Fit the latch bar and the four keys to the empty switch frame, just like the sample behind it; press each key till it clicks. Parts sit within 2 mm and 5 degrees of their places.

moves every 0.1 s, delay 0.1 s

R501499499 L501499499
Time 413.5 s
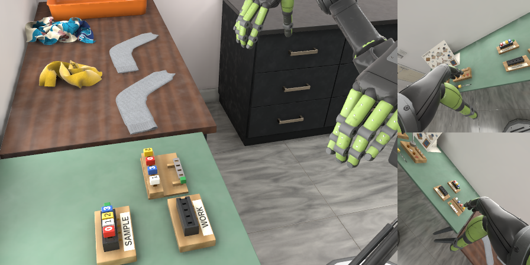C537 R541582452500600500416500445096t515488623i521606624m504606625r487607622l472604602e595576516 L559578355501600500583499555096t515512623i521394624m504394625r487393622l472396602e626557313

B505500500
B517499500
B532497500
L494503495 B544496500
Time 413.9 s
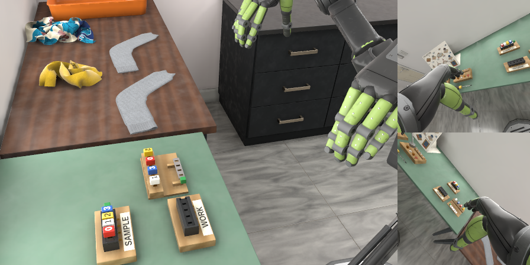C537 R539581450499600500416499445096t515488623i521606624m504606625r487607622l472604602e592576515 L557577354500600500583500555096t515512623i521394624m504394625r487393622l472396602e623557312

B550496500
B549496500
B541496500
B527498500
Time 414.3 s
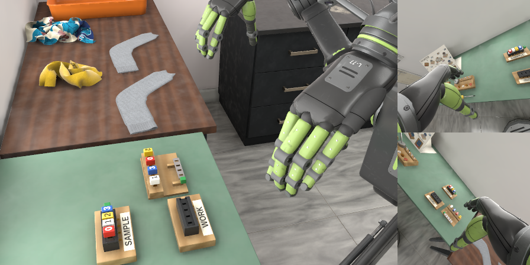C537 R518582439501600500416501445096t515488623i521606624m504606625r487607622l472604602e574576505 L536579342501600500583499555096t515512623i521394624m504394625r487393622l472396602e605558302

B511499500
R506497502
hold
hold
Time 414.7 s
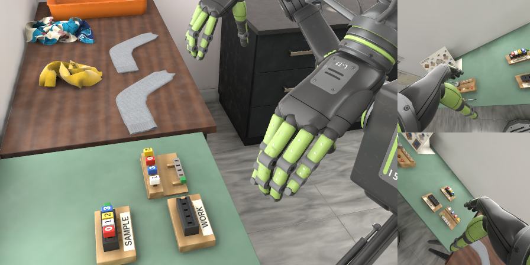C537 R516581438500600500416500445096t515488623i521606624m504606625r487607622l472604602e569577502 L533577341501600500583499555096t515512623i521394624m504394625r487393622l472396602e599557299

hold
L497501497
hold
hold
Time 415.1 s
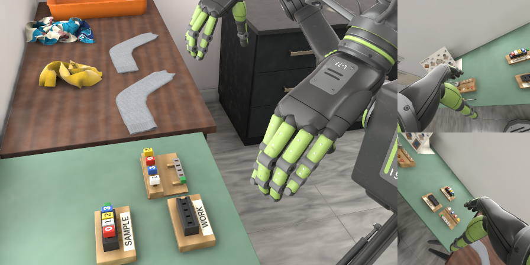C537 R515582437500600500416500445096t515488623i521606624m504606625r487607622l472604602e568576502 L532578340501600500583499555096t515512623i521394624m504394625r487393622l472396602e599557299

hold
Rm500499500
Ri498500500m500485500r500492501l500499501
Ri496500500m500453485r500462496l502480507
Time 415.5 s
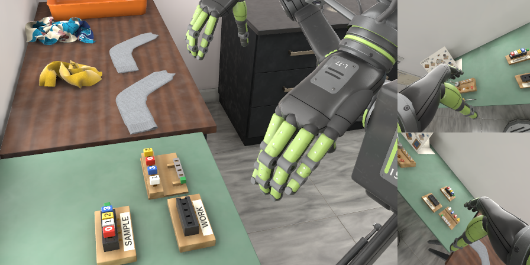C537 R515582437500600500416500445096t515488623i521606624m504606625r487607622l472604602e568576502 L533578341501600500583499555096t515512623i521394624m504394625r487393622l472396602e599557299

Ri495500500m501445465r502437471l505448498
Rm502458453r502447450l507438471
Ri498500500m502483464r502474452l505459452
Rm501495483l502486462
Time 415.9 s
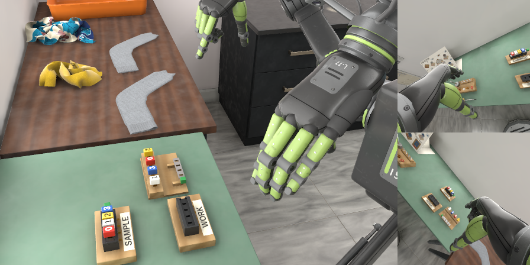C537 R515582437500600500416500445072t515488623i516604624m505546585r489541583l478543589e568576502 L533578341501600500583499555096t515512623i521394624m504394625r487393622l472396602e599557299

Rm501499495r501500491l500500483
hold
R499503497t500511501i500489501m500500499r500500498l501501497
R496510495500499500500
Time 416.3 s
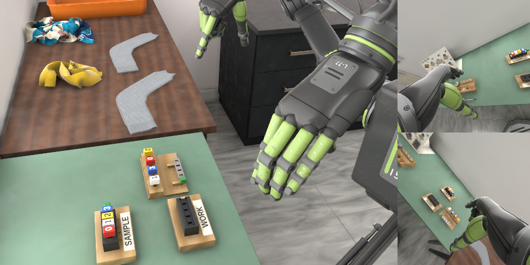C537 R515582437500600500416500445072t515488623i515605624m506544575r490540567l478538561e568576502 L533578341501600500583499555096t515512623i521394624m504394625r487393622l472396602e599557299

R493519492500491500500t500514501i500487501
R489528489500478500500t500512500i500487500
R487532487500468500500t500513500i500487500
R487531487500462500500t500513500i500488500e470533495
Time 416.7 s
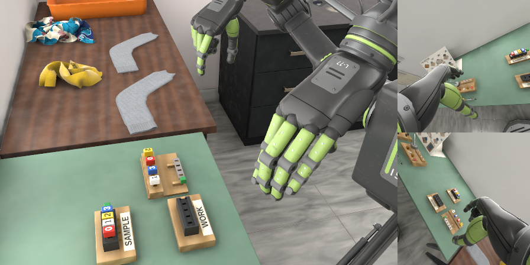C537 R512590435500600500426500433048t515503625i516589625m506544574r490540566l479539559e562584503 L533578340501600500583499555096t515512623i521394624m504394625r487393622l472396602e599557299

R489528487500459500500t500512500i500488500e475524493
R490527488500458500500t500510500i500488500
R491525489500458501500t500509500i500488500
R491524490500459501500t500509500i500495500
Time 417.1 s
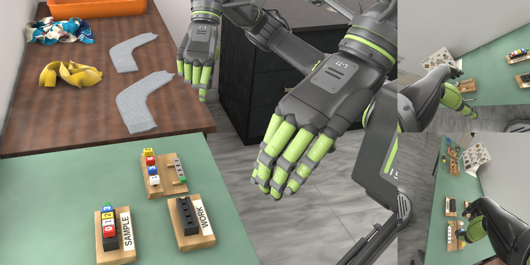C537 R505604429501600500484500401023t515519624i516571625m506544574r490540566l479539559e549597499 L533578340501600500583499555096t515512623i521394624m504394625r487393622l472396602e599557299

R491523490500459500500t500505500i499496500
R491524490501458500500t500506498i500492498m500500499r500500499
R492521491501462501500t500503500i500498500m500500501r501500500e467524466
R494517493500469501500t500508498i501492498m500500499r500500499e479510476
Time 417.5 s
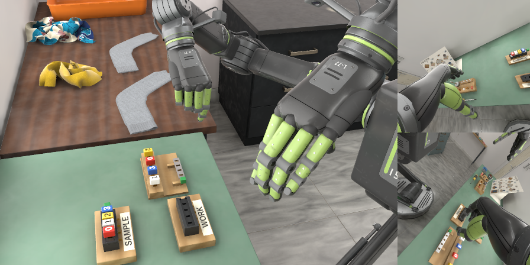C537 R501614425500600500537500407013t515526624i515565625m506543574r490540566l479539559e532609487 L532578340501600500583499555096t515512623i521394624m504394625r487393622l472396602e599557299

R496513494500474500500t500500501i500503501m500500501r500500501e486501483
R497512494500476500500t500504499i500495499m500500499r499500500e490490489
R496513495501476501500t500497501i499504501m500500501r500500501e493484493
R496513496500477501500e495480494 Le500500501
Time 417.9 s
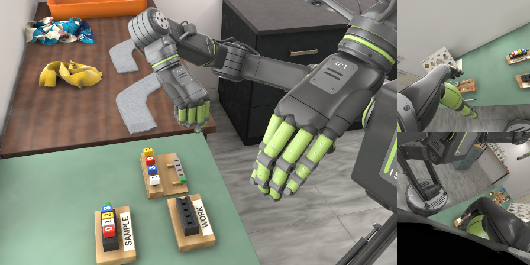C537 R498621422500600500572499431008t515530624i516562625m506543574r490540566l479539559e525610479 L533578340501600500583499555096t515512623i521394624m504394625r487393622l472396602e599557299

R497513495500477500500e495478493 Le500500501
R497515495500476500500e495476490
R496518495500474500500e493477487
R495520496500473500500i500501500e492479484
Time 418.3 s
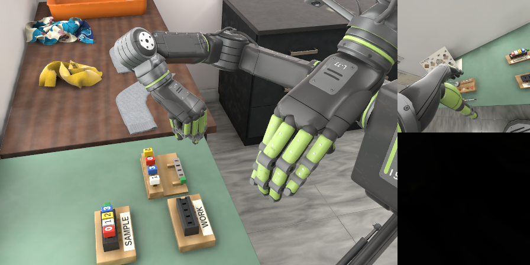C537 R496628419500600499594500465010t515529624i515564625m506544575r490540566l479539559e522601475 L532578340501600500583499555096t515512623i521394624m504394625r487393622l472396602e599557299

R495525495501470500500e491481480
R496530495500467501500e490487478
R498530496500471501500e492493482
R500527498500480500500
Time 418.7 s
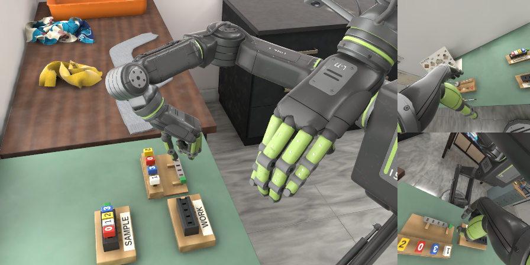C537 R494640417500600500600500510011t515528624i515565625m506544575r490540566l479539559e518593467 L532578340501600500583499555096t515512623i521394624m504394625r487393622l472396602e599557299

R501519499500490500500
R501511500500496500500
hold
hold
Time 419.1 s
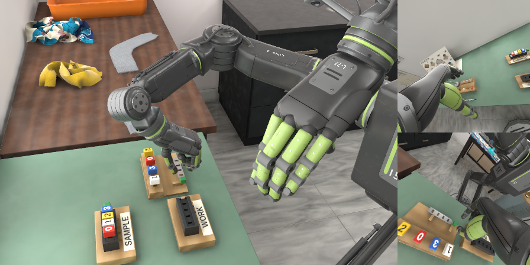C537 R494648417501600500597500524011t515528624i515565625m506544575r490540566l479539559e516594464 L532578340501600500583499555096t515512623i521394624m504394625r487393622l472396602e599557299

hold
R501499499
R501500500
R502503500
R502506501
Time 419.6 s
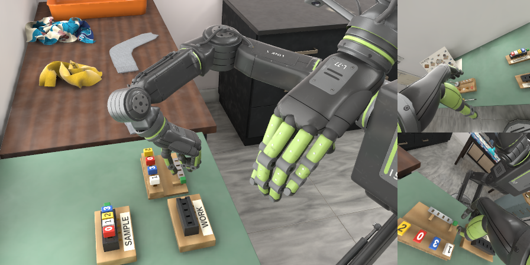C537 R493648417500600500597500523011t515528624i515565625m506544575r490540566l479539559e516594464 L532578340501600500583499555096t515512623i521394624m504394625r487393622l472396602e599557299

R502510501500501501500
R501513500
R501512500
R501509500
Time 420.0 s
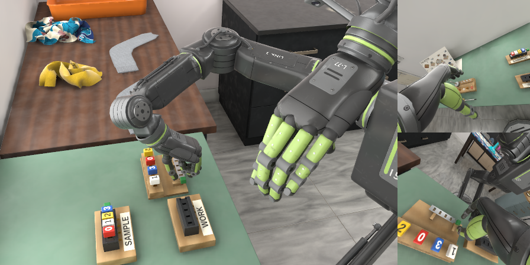C537 R494652417500600500597500522011t515528624i515565625m506544575r490540566l479539559e516596464 L532578340501600500583499555096t515512623i521394624m504394625r487393622l472396602e599557299

R501506500
R501504500
hold
hold
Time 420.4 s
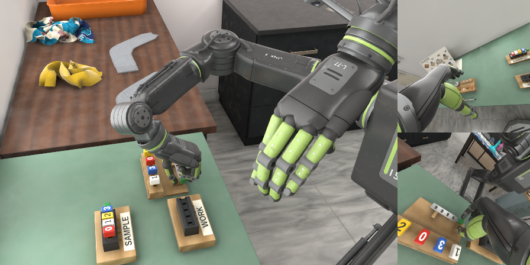C537 R493656417500600500597501523011t515528624i515565625m506544575r490540566l479539559e516597464 L533578340501600500583499555096t515512623i521394624m504394625r487393622l472396602e599557299

Rt500505500i500496500
R502498500
Ri500496500
Rt500505500i501495500
Rt500504500
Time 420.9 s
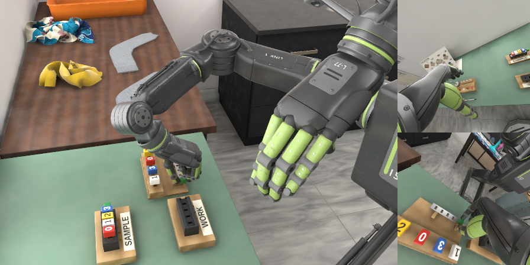C537 R494656417500600500597500523004t515533624i515561625m506543575r490540566l479539559e516597464 L532578340501600500583499555096t515512623i521394624m504394625r487393622l472396602e599557299

Rt500504500i500497500
Rt500503499i500496499m500500499r500500499
Rt500507497i501492497m500500497r500500497l500500498
Rt501509496i502490496
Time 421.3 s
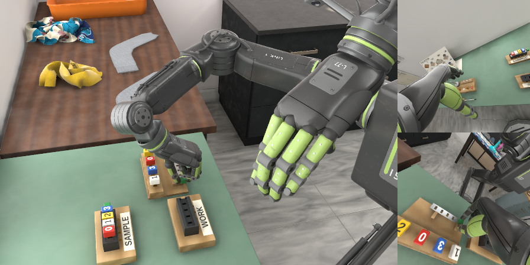C537 R494656417500600500597500523002t515535625i516559626m506544574r490540566l479539559e516597464 L532578340501600500583499555096t515512623i521394624m504394625r487393622l472396602e599557299

Rt501509497m500500497r500500497l501500497
Rt501511497i502491497m500500497r500500497
Rm500500497r500500497l501501498
Rm500500497r500500497l500500498
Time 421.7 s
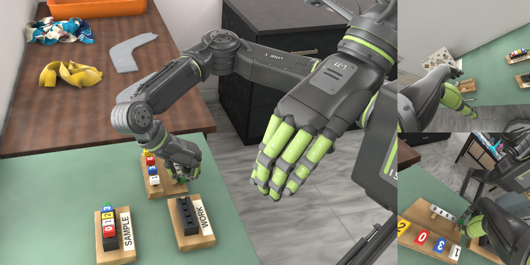C537 R494656417500600500597500523001t515535624i517558625m506544570r490540562l479539556e516597464 L532578340501600500583499555096t515512623i521394624m504394625r487393622l472396602e599557299

hold
R502498499t501510497i501490497m500500497r500500497l500500498
R502497499
Rm500500497r500501498l500501498
hold
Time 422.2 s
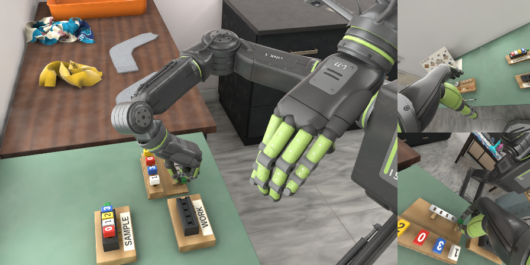C537 R494655417500600500597500523001t515536624i516559625m507544566r490540558l479540553e516597464 L532578340501600500583499555096t515512623i521394624m504394625r487393622l472396602e599557299

Rm500500497l500501499
Rm500501498r499501499l500501499
R501496500
R501491500
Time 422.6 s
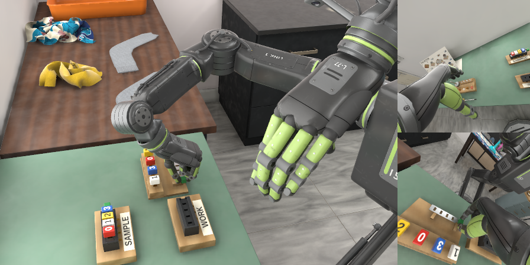C537 R494655417500600500597500523001t515536624i516559625m507544563r490541557l478541552e516597464 L532578340501600500583499555096t515512623i521394624m504394625r487393622l472396602e599557299

R502484500500502500500r500502499l500501499
R502478500500505500500
R501477499500515500500e504492506
R501482498500528500500e507494512
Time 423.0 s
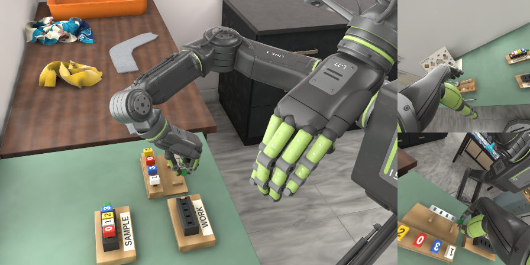C537 R494648417500600500599500517001t515536624i516559625m507545563r490543556l478542551e517595465 L532578340501600500583499555096t515512623i521394624m504394625r487393622l472396602e599557299

R501487497500537500500
R501490496500540500500
R502492495500540501500
R502493494500540501500
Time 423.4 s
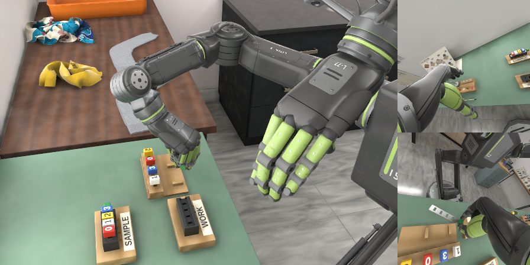C537 R494643416500600500593500463001t515536624i516559625m507545563r490543556l478542551e521595472 L532578340501600500583499555096t515512623i521394624m504394625r487393622l472396602e599557299

R501494493500541500500
R501495493500541500500
R501496493500541501500t502509498
R501496493500540501500
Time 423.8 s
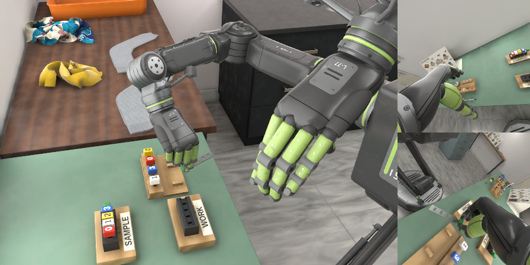C537 R494642414500600501555501417001t515536624i516559625m507545563r490543556l478542551e528598483 L532578340501600500583499555096t515512623i521394624m504394625r487393622l472396602e599557299

R502496492500540501500
R502498492500541501500
R501498493499541501500
R501498492499541501500
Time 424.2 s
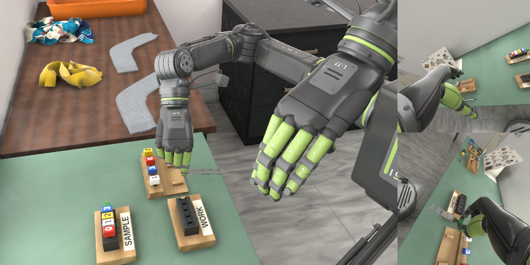C537 R494641411499600502506502400001t516535625i516558625m507545563r490543556l478542551e536603491 L532578340501600500583499555096t515512623i521394624m504394625r487393622l472396602e599557299

R502499492500540501500
R502499491500541501500
R501500491500541501500
R500500490500541501500
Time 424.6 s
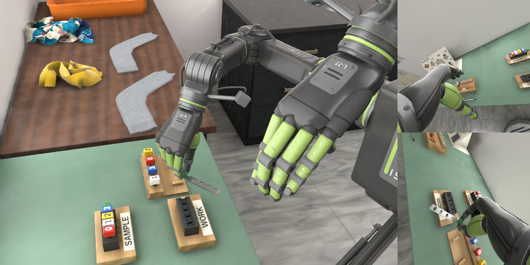C537 R495641408499600503442501419001t516535625i516558625m507545563r490543556l478542551e540604494 L533578340501600500583499555096t515512623i521394624m504394625r487393622l472396602e599557299

R500501490499539501500e484486485 Le498500501
R500501490499537501500
R500502491500531501500
R501507491500521500500
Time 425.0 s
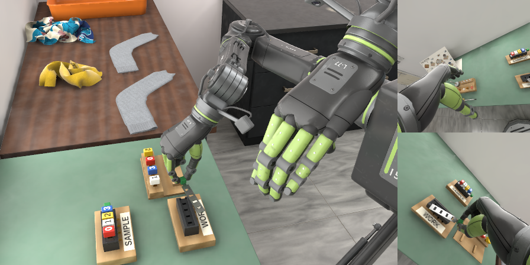C537 R495642404499600502407500462001t516535625i516558625m507545563r490543556l478542551e533599488 L533578340501600500583499555096t515512623i521394624m504394625r487393622l472396602e599557299

R501506493500511501500
R501505497
R501502499500501500500
R502500500
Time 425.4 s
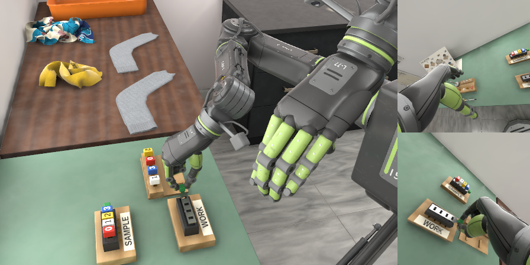C537 R495645401499600503403499476001t516535625i516558625m507545563r490543556l478542551e528596482 L532578340501600500583499555096t515512623i521394624m504394625r487393622l472396602e599557299

hold
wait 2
R500502501500501499500
R500504502t502510497
R500504501500501499500
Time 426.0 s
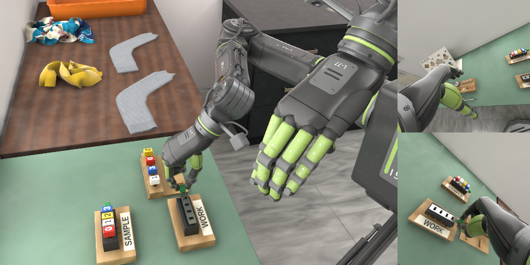C537 R495645401499600502403500476001t516535625i516558625m507545563r490543556l478542551e528596482 L532578340501600500583499555096t515512623i521394624m504394625r487393622l472396602e599557299

R501503500
R501502499
R500501499500501500500
R500500499
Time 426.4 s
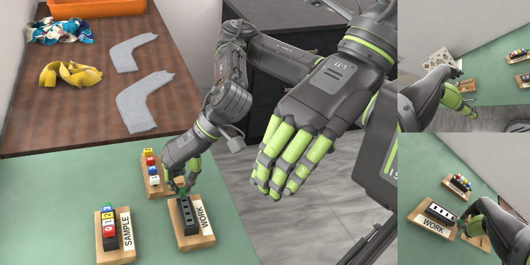C537 R495647402501600502403501478001t516535625i516558625m507545563r490543556l478542551e528597482 L532578340501600500583499555096t515512623i521394624m504394625r487393622l472396602e599557299

R500500499499501500500
R501500499498500500500
R502500499
R503500500
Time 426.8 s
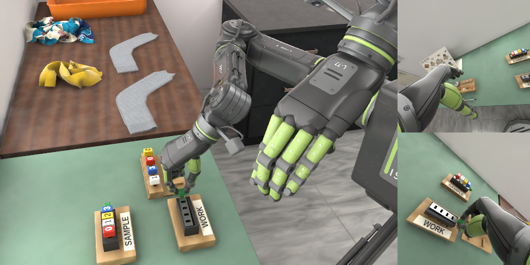C537 R494648402501600501402501479001t517535625i516558625m507545563r490543556l478542551e528597482 L532578340501600500583499555096t515512623i521394624m504394625r487393622l472396602e599557299

R503500500499501500500
R502501501498501500500
R500501501497500499500
hold
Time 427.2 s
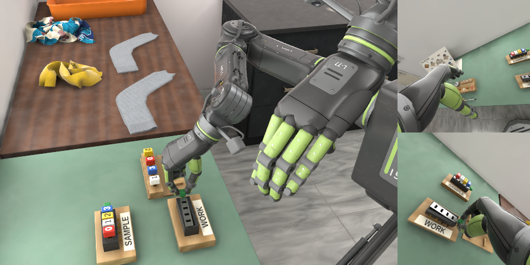C537 R495648402501600499402501479001t517535625i516558625m507545563r490543556l478542551e528598483 L532578340501600500583499555096t515512623i521394624m504394625r487393622l472396602e599557299

R501500500
hold
hold
R501498499
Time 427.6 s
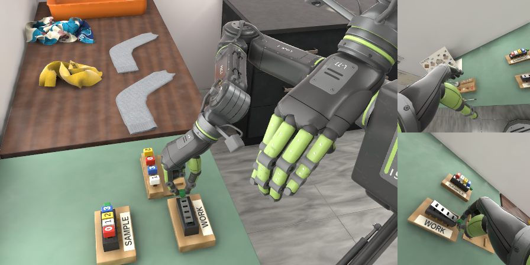C537 R495649402502600497402501479001t517535625i516558625m507545563r490543556l478542551e529598484 L533578340501600500583499555096t515512623i521394624m504394625r487393622l472396602e599557299

R501495499
R501494500t500510497
R501494500
hold
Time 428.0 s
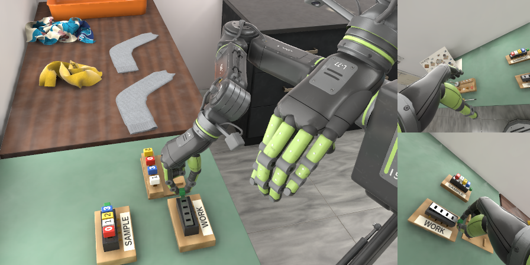C537 R495648402502600497402501479001t517535625i516559625m507545563r490543556l478542551e529598484 L532578340501600500583499555096t515512623i521394624m504394625r487393622l472396602e599557299

hold
hold
R501495500505498503500
R501493500509496505500
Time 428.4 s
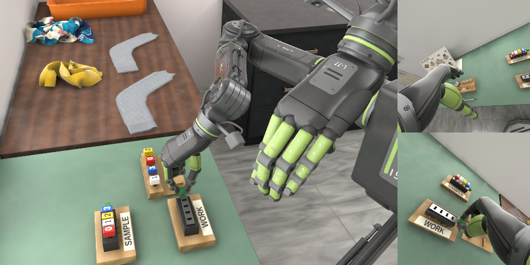C537 R495647402501600498402501479001t516535624i516559625m507545563r490543556l478542551e529598484 L532578340501600500583499555096t515512623i521394624m504394625r487393622l472396602e599557299

R501495499507497504500
R501499499504498502500
R502502499
R502503499501500500500
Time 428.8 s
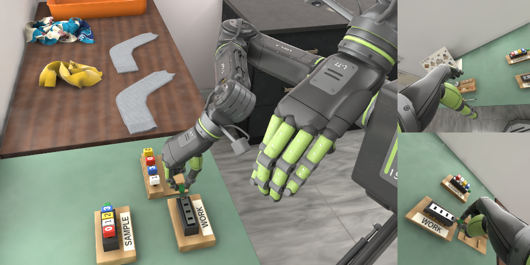C537 R494646402497600507403499475001t516535624i516559625m507545563r490543556l478542551e527596481 L532578340501600500583499555096t515512623i521394624m504394625r487393622l472396602e599557299

R501502499
R500501499500501500500
R500501498499501500500
R500501499499501500500
